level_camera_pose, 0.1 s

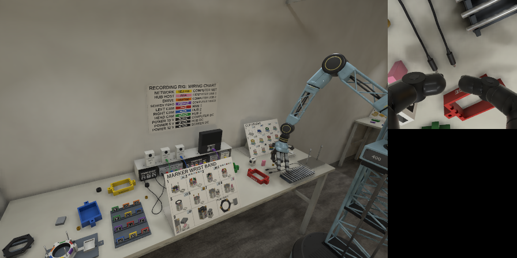R 640 746 1185, -15 98 -10, 0 -10 -100, 15, tips 0 -20 158, 30 125 157, 0 18 160, -30 125 157. Base. Camera 1636, 2 39 92, 100 -5 0
R660686546485598490500490400015t500500500i500500500m500500500r500500500 B500500500

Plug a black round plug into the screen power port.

R661695547485598489502490401015t500499500r500500501
